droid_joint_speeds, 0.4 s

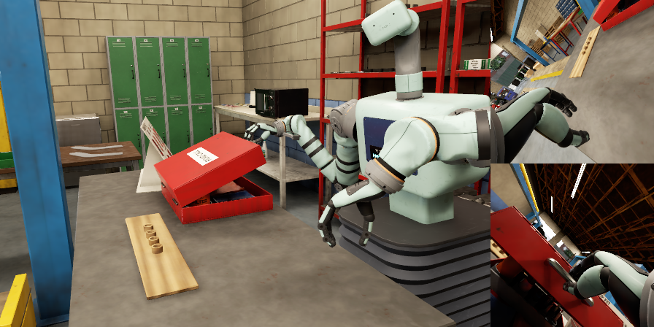R joints -13 22 76 130 113 -81 -6, 278 -523 203, 72 -1 -69, 69 -1 72, 2, tips 12 37 103, 17 50 105, 4 51 105. L joints 65 100 -55 131 102 -54 34, 429 262 166, 0 0 -100, -83 56 0, 38, tips 13 -14 105, 18 -65 105, 3 -65 105. Torso joints 230. Base. Camera 823 778 448, -36 -91 -22, -93 38 -3

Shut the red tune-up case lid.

[0.06, -0.36, 0.04, -0.09, 0.16, -0.10, -0.43, 1.00, 0.000, 0.000, 0.000, 0.000, 0.000, 0.000, 0.000, 0.000, 0.000, 0.00, 0.00, 0.00, 0.00, 0.00, 0.00, 0.00, 0.52, 0.000, 0.000, 0.000, 0.000, 0.000, 0.000, 0.000, 0.000, 0.000, 0.000, 0.000, 0.000, 0.000]
